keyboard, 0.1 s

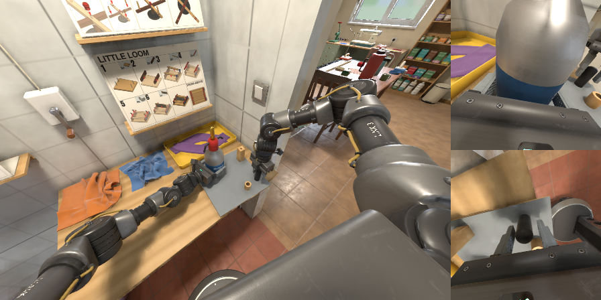R 164 612 446, 0 100 0, 52 0 -85, 46. L -47 603 509, 64 17 75, 76 0 -65, 92. Base. Head -22 45. Camera 668, 0 70 71, 100 0 0

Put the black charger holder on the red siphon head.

R> x6 L> x12
